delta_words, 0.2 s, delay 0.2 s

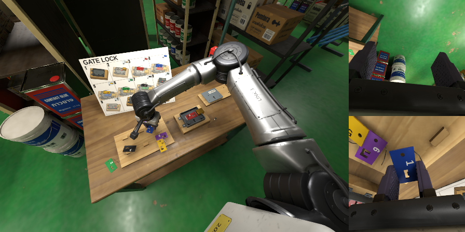R -114 515 270, 1 100 5, -97 0 25, 31. L -328 136 -487, 0 100 0, -77 0 -64, 94. Base. Head -39 58. Camera 580, 0 85 53, 100 0 0

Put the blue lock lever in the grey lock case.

R right 89 up 13 away 27 tipnear 3 cw 19 tipleft 2 close 13 L right 0 B500500500
